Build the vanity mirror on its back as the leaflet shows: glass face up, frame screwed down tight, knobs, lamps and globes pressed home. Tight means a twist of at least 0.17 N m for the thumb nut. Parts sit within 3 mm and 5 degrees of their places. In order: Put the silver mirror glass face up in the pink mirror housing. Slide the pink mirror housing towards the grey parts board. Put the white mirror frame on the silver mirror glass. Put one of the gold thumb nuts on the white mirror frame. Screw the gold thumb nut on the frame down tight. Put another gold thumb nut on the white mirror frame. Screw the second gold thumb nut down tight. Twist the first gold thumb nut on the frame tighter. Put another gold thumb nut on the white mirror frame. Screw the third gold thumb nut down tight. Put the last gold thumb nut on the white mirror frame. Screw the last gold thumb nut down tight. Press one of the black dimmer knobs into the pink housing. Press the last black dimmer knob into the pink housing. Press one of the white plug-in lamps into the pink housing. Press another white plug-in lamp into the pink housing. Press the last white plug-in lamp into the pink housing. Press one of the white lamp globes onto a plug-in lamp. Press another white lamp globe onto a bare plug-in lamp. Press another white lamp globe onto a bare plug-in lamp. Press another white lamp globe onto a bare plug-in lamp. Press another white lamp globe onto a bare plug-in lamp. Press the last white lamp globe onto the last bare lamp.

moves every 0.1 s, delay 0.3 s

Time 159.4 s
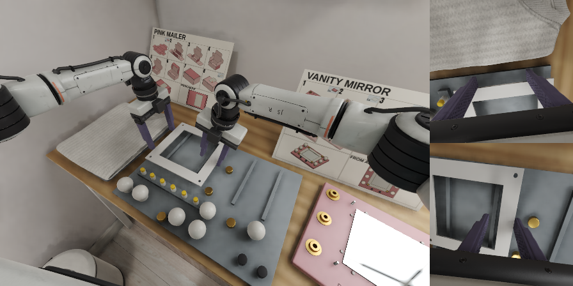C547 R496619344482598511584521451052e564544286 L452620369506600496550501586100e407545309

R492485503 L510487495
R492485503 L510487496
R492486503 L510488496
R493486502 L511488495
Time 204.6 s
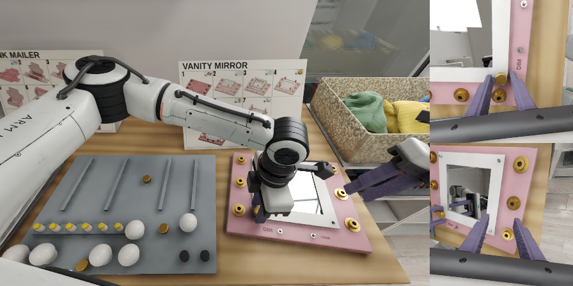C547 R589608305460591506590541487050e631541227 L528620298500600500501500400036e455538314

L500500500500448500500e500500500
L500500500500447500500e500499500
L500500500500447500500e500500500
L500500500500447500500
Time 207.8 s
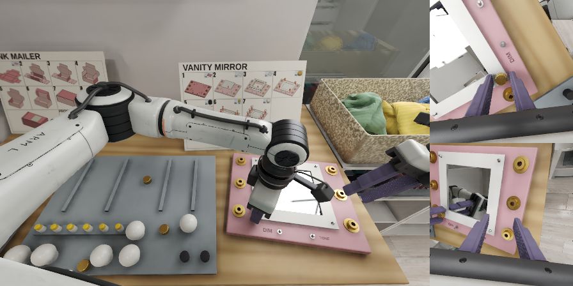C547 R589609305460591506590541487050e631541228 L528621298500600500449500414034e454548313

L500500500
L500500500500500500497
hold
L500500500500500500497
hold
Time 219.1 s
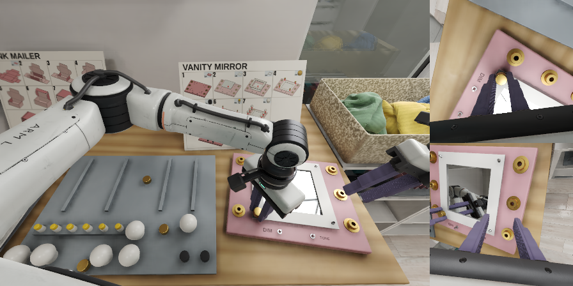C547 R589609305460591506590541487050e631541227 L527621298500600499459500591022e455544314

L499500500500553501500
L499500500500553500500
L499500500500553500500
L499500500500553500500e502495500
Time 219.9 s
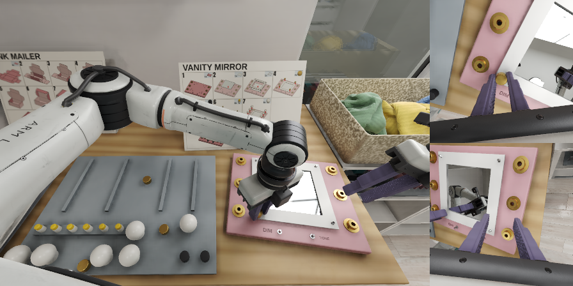C547 R589609305460591506590541487050e631541228 L528621299500600500597500525022e455541314

L500501501500553500500e501496500
L500501501500553500500e502495500
L500500500500554500500e501497500
L500500500500554500500e500499500
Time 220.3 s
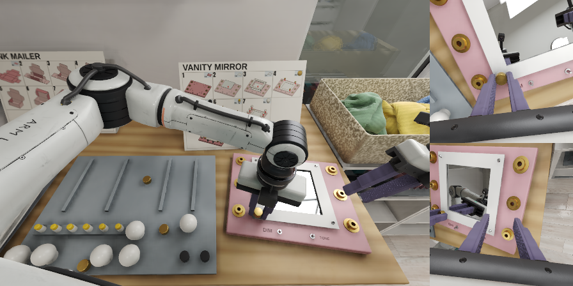C547 R589609305460591506590541487050e631541228 L528621299500600500590500456022e455541314

L500500500500550499500e500499500
L500500500500531499500
hold
hold
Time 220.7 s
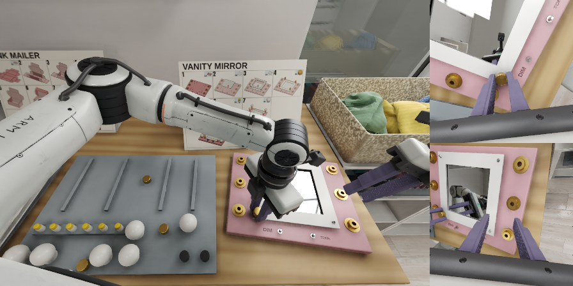C547 R589609305460591506590541487050e631541227 L528621299500600500520500402022e456539314

L500500500500500500500
L500500500500500500507
hold
hold
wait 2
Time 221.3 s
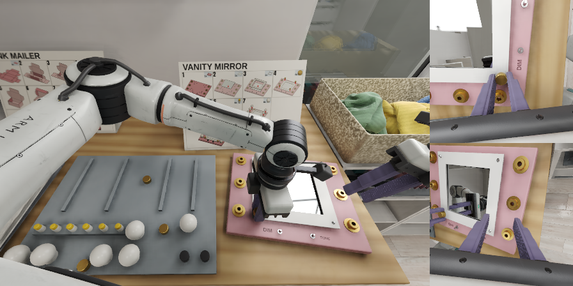C547 R589609305460591506590541487050e631541227 L528621298500600500502500400022e455539314

hold
L500500500500500500505
L500499500
L500498500
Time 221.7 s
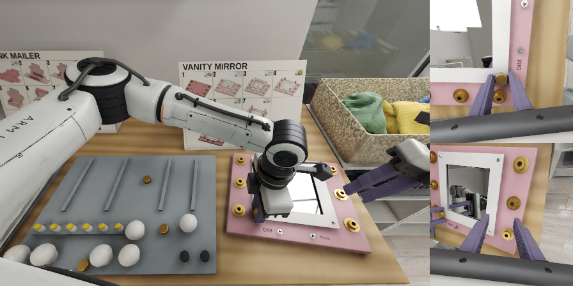C547 R589609305460591506590541487050e631541228 L528621298500600500502500400029e455539314

hold
hold
hold
L500500500500500500497
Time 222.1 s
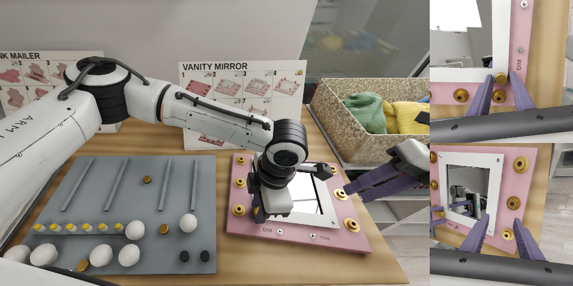C547 R589609305460591506590541487050e631541228 L528620298500600500502500400034e455539314

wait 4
L500500500500500500497
hold
L500500500500500500497
hold
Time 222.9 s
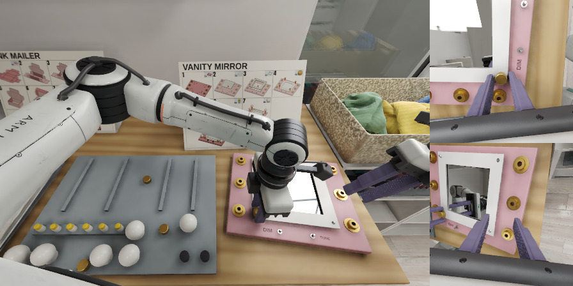C547 R589609305460591506590541487050e631541228 L528620298500600500502500400028e455539314

L500500500500500500497
hold
L500500500500500500497
hold
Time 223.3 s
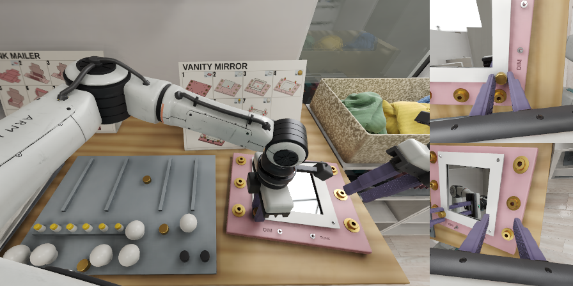C547 R589609305460591506590541487050e631541227 L528620298500600500502500400023e455539314

hold
L500500500500500500497
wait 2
L500500500500477500500
L500500500500454500500
L500500500500447500500e500500500
L500500500500447500500e501499500
L500500500500446500500e500500500
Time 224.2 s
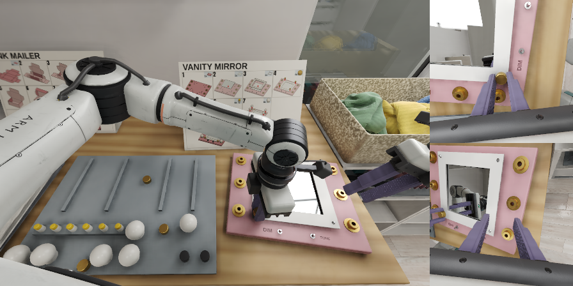C547 R589609305460591506590541487050e631541228 L528620299500600500526500403022e455539314

L500500500500446500500e500502500
L500500500500446500500e500501500
L500500500500446500500
L499500500500446500500
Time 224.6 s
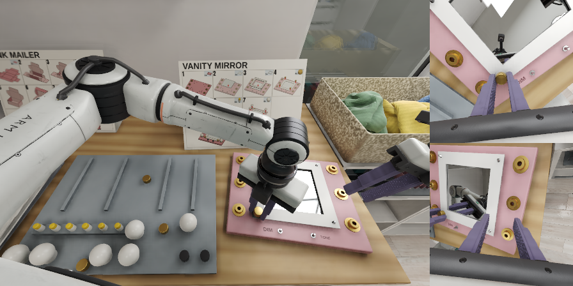C547 R589608305460591506590541487050e631540227 L528620299500600500588500453022e455539314

L499499500500450500500
L499500500500469501500
L499500500500489501500
hold
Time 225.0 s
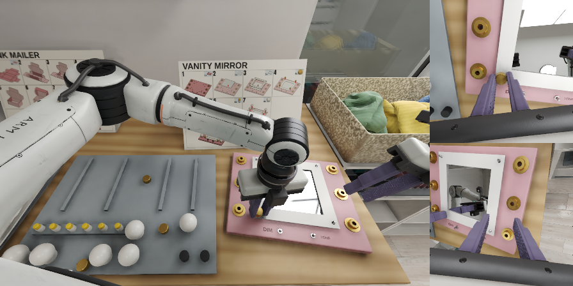C547 R589608305460591506590541487050e631540227 L528620299500600500595500532022e455540314

hold
L499500500500501500513
hold
hold
hold
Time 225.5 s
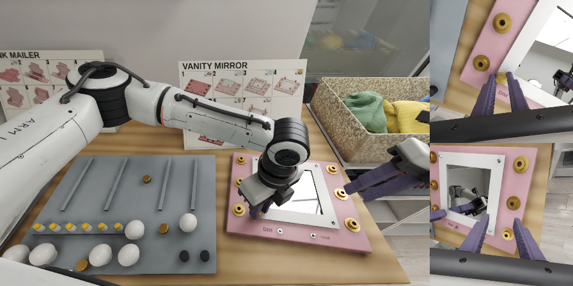C547 R589608305460591506590541487050e631540227 L527620299500600500587500549022e455540314

hold
hold
L500494500
L500487500
L499480500e499486501
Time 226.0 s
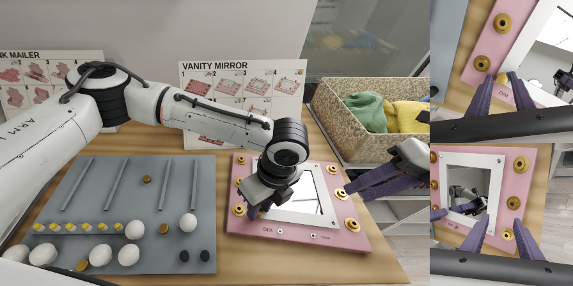C547 R589608305460591506590541487050e631540227 L527620299500600500588500548035e455540314

L496476500
L486476501500498500500
L473479503499497500500
L462484504499496500500
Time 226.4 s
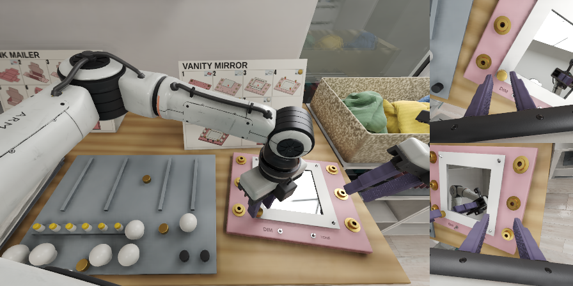C547 R589608305459591506590541487050e631540227 L526611299500600501588500548035e454535315

L455490504500496501500
R499500498501497498500 L453492504500496501500
R497500495501493497503 L452493505500496501500e451493495
R496501493501489495500 L451493505499496501500e451493491
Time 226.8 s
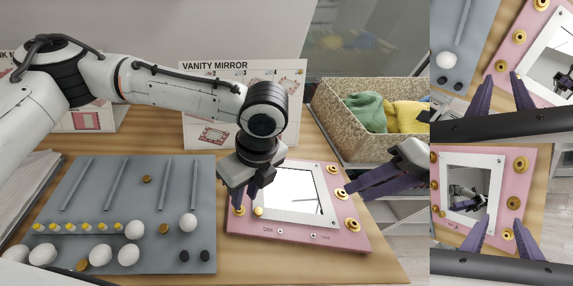C547 R589608305459591506590541487050e631540227 L514604301500600500585500552035e443532316

R494501491502487494497 L452493504499495501500e451495487
R494501491502486494500 L452494504500495501500
R495499491502485493493 L452494504500496501500
R494499492503485493500 L452493504500496501500
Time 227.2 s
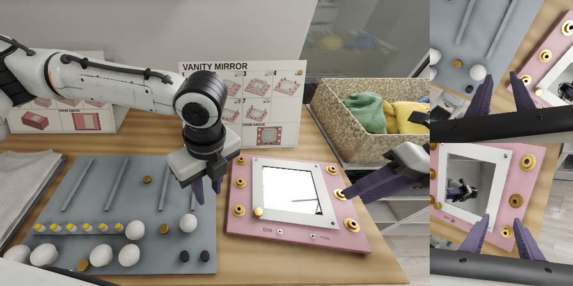C547 R587609302465594502594535502053e631540228 L490601303500600500581500559035e415529312

R494501491502486494500 L452493503499496501500
R494501491502486494500 L453493503499496501500
R494500492502485493497 L452493504500495501500e459500464
R495500492502485493507 L452492505500495500500e462500460
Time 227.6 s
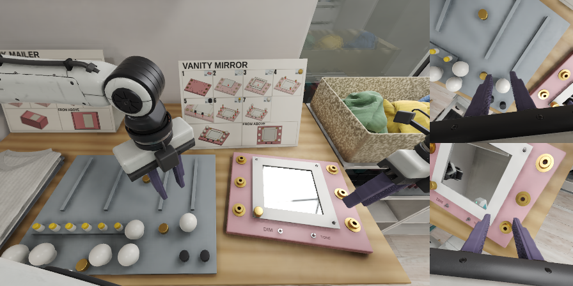C547 R584608298475597499594525524046e630539229 L468597305500600500577500564035e393530301

R495500492502486494500 L454493505500496500500
R494500491502486494500 L462495503500497501500
R494500491502485493500 L473496503500498501500
R494500492502485493500 L486497502
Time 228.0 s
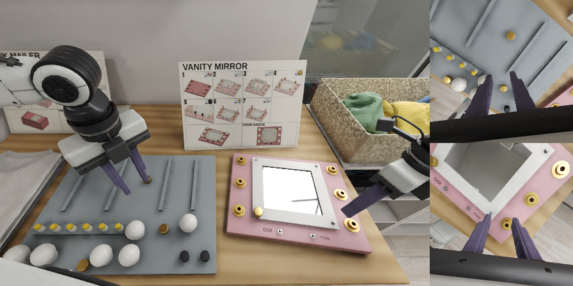C547 R582609294485599498588514546043e630539231 L447595307501600500572500569035e376532284

R494500493502486494497 L496499501500499501500
R496500494501489495500
R497500496501492497500
hold
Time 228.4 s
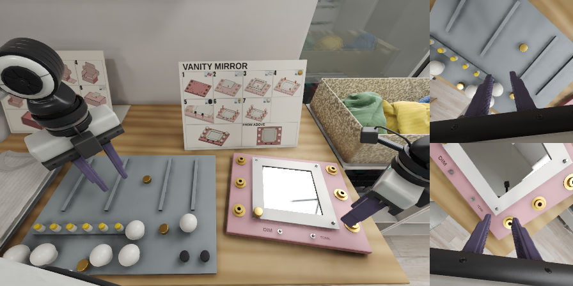C547 R579609291495600499578504563043e629538233 L440594308500600500571500570035e371533277

hold
R500500500500500500500
hold
hold
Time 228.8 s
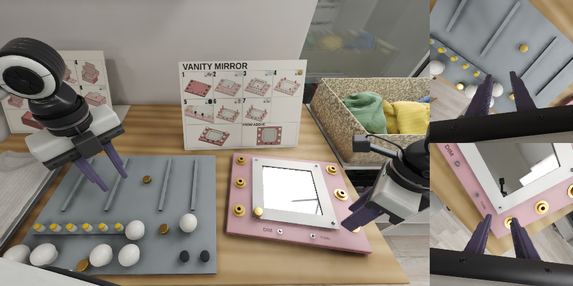C547 R578609290499600500571501570040e629538234 L440594308500600500571500571035e372532278

hold
R500498500 L500498500
R500492500e500491500 L500492500e500491500
R500483500e500482500 L500483500e500481500
R500477500e500477500 L500477500e500476500
R500474500e500476500 L500474500e500477500
R500474500e500477500 L500474500e500478500
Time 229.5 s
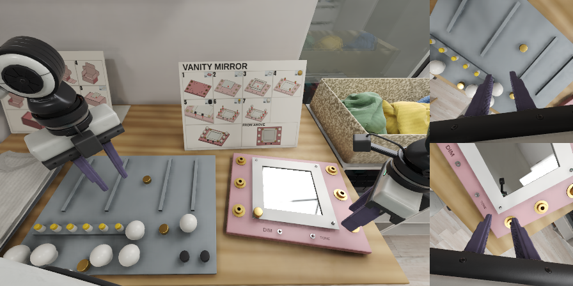C547 R578609289499600500571501570040e629538234 L440594308499600500571500571035e372532277

R500477500e500479500 L500477500e500479500
R500481500e500481500 L500481500e500481500
R500487500e500484500 L500487500e500484500
R500494500e500490500 Le500489500
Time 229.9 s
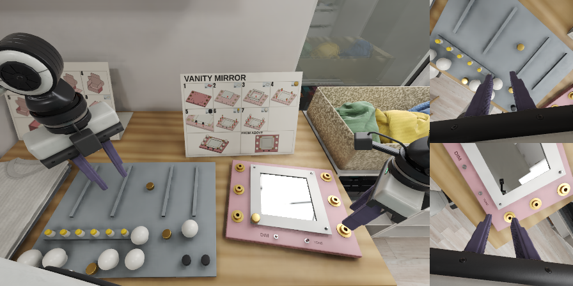C547 R578608290499600500571501570040e629537234 L440592308500600500571500571035e372532278

hold
L500500500
hold
hold
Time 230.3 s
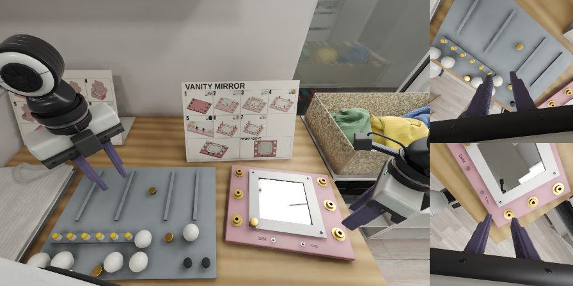C547 R578609290499600500571501570040e629538234 L440594308499600500571500571035e372532278

B499500499
B495500492
B488500478
R501500499 B479501463
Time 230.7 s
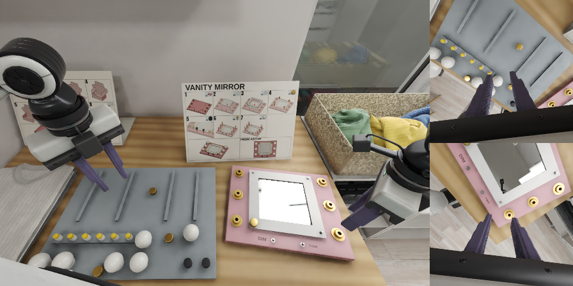C547 R578609290499600500571501570040e629538234 L440594308499600500571500571035e372532277

R501500498 L501499499 B472501451
B467502441
R500499499 B463502434
B460503430
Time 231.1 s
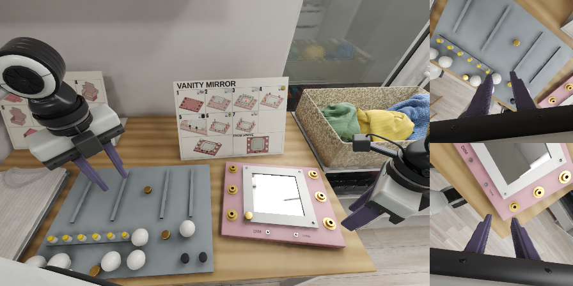C547 R578609289499600500571501570040e629538233 L440594308500600500571501571035e371532277

R500499499 B460503429
L500500500 B462502431
B465502437
B470502447
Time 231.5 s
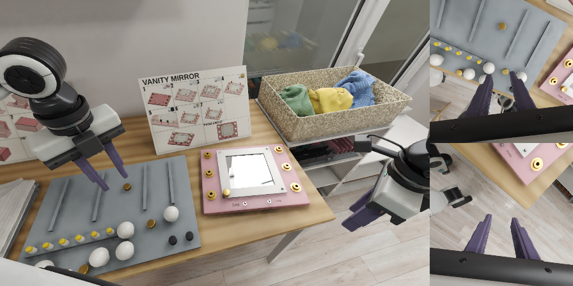C547 R578609289499600500571501570040e629538233 L440594308499600500571501571035e372532278

L499500500 B477501458
B484500471
R500501502 B492500485
R499501502 L499500500 B498500498
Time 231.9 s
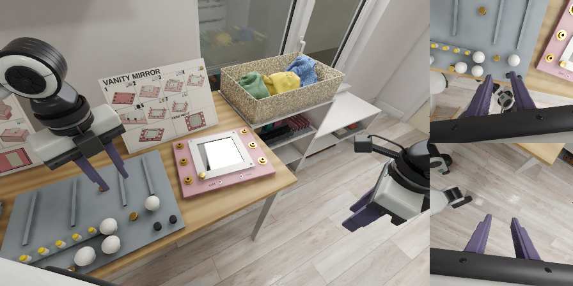C547 R578609289499600500571501570040e629538233 L440594308499600500571501571035e372532278

B501500508
B501500516
B500500522
B499500529
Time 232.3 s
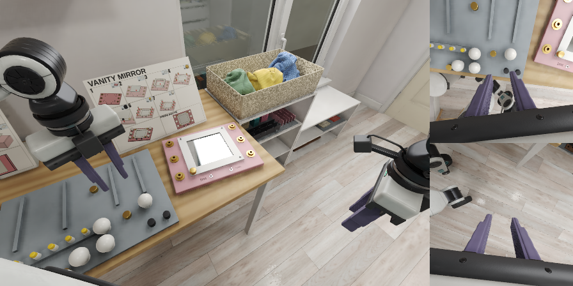C547 R578609290499600500571501570040e629538234 L440594308499600500571500571035e371532277

B499500536
B500500542
R500500501 B500500548
L499500500 B500500554
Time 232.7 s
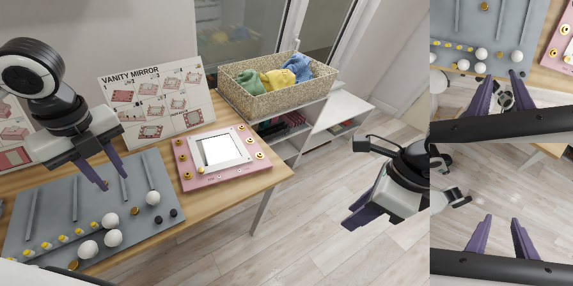C547 R578609290499600500571501570040e628538236 L440594308499600500571500571035e370532275

R499499500 B500500560
B500500565
B500500569
B500500572
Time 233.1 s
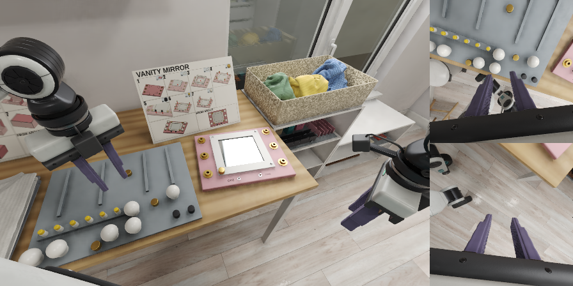C547 R578609290499600500571501570040e629538234 L439594308499600500571500571035e371532277

B500500575
L500500499 B500500578
B500500580
R500500501 B500500582
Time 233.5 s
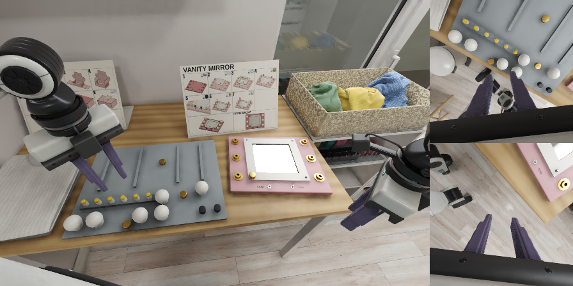C547 R578609290499600500571501570040e628538238 L439594308500600500571500571035e369532273

B500500582
B500500581
B500500581
B500500580
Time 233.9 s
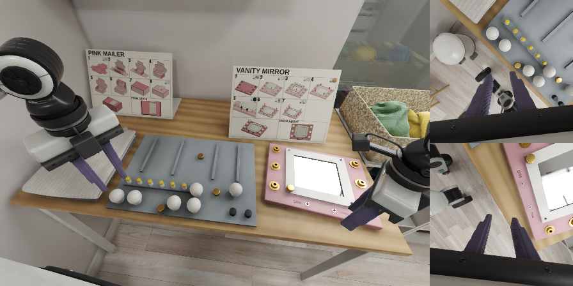C547 R578609290499600500571501570040e629538234 L439594308500600500571500571035e371532277

B500500577
B500500574
R500500499 L500500500 B500500571
B500500568
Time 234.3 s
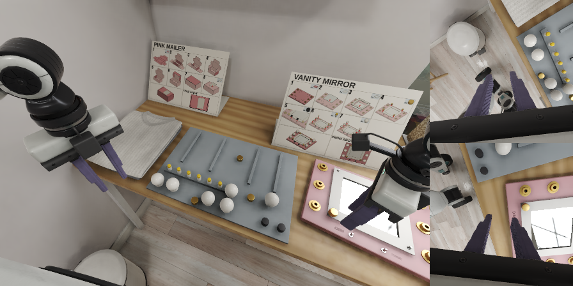C547 R578609290499600500571501570040e629538234 L439594308500600500571500571035e371532277

B500500563
B500500558
B500500552
B500500546
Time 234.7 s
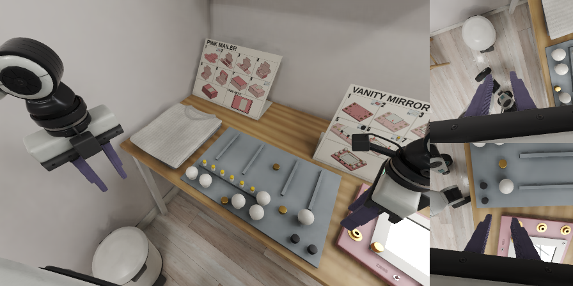C547 R578609290499600500571501570040e628538237 L439594308500600500571500571035e370532274

B500500540
L501500500 B500500534
R501500500 B500500527
B500500520
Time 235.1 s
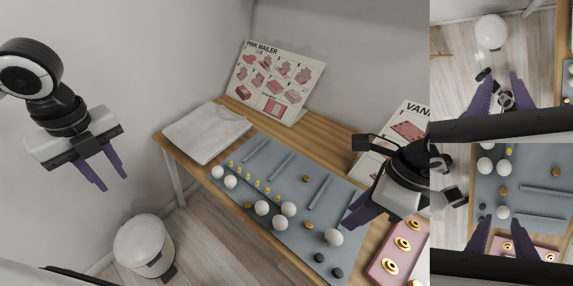C547 R578609290499600500571501570040e629538234 L439594308500600500571500571035e371532277

L500500501 B500500512
R500500499 L501500501 B500500505
hold
hold
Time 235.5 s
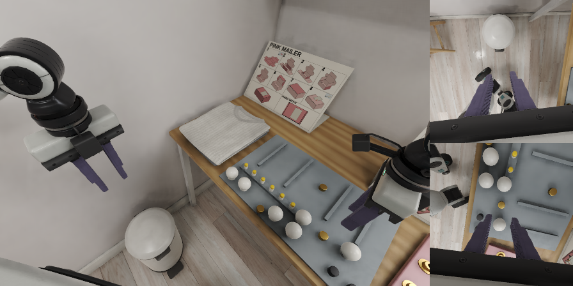C547 R578609290499600500571501570040e629538234 L440594308500600500571500571035e371532277

hold
R500500500
hold
hold
